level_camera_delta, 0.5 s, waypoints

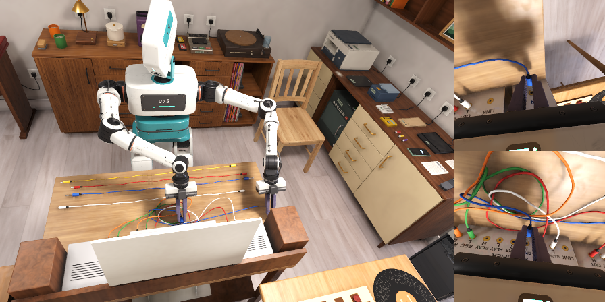R -27 1097 627, 10 90 -41, 97 0 23, 13. L 381 1098 699, 19 90 -40, 97 -11 21, 13. Base. Camera 1151, 11 71 69, 99 -16 0

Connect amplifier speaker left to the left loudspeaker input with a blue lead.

R500500494500500500487 L501499495500500500487 B500500500
